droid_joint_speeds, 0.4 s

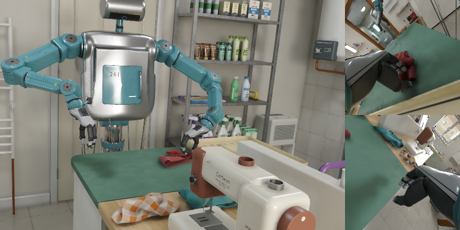R joints 51 61 -69 113 41 -53 43, 465 -251 982, 0 0 -100, 96 29 0, 36, tips 15 21 124, 21 72 126, 4 72 126. L joints 41 57 -68 86 116 -44 -81, 403 242 888, 3 -17 -99, -19 97 -17, 34, tips 15 -21 124, 22 -68 125, 4 -72 125. Torso joints 429. Base. Camera 1821 -576 1417, -87 44 -21, 44 90 7

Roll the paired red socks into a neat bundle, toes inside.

[0.00, 0.00, 0.00, 0.00, 0.00, 0.00, 0.00, 0.63, 0.000, 0.000, 0.000, 0.000, 0.000, 0.000, 0.000, 0.000, 0.000, 0.00, 0.00, 0.00, 0.00, 0.00, 0.00, 0.00, 0.63, 0.001, -0.004, -0.001, 0.000, 0.000, 0.000, 0.000, 0.000, 0.000, 0.000, 0.000, 0.000, 0.000]
